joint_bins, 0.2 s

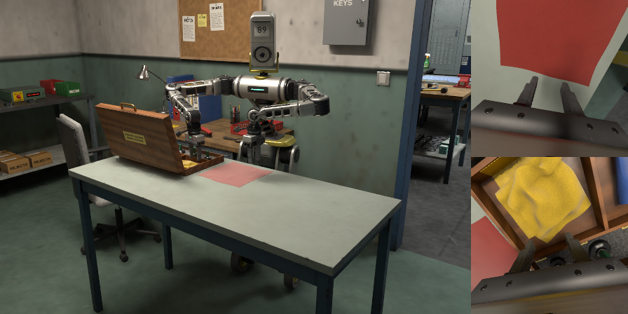R joints 85 51 -104 110 80 -74 84, 401 -208 49, 0 0 -100, -38 -92 0, 58. L joints 86 39 -96 105 84 -82 -32, 423 136 94, 0 0 -100, -99 16 0, 44. Torso joints 460. Base. Camera 2037 950 680, -83 -47 -30, -49 87 -1

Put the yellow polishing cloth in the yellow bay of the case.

121 126 126 123 123 134 129 135 128 128 128 128 128 128 128 125 128 128 128 128
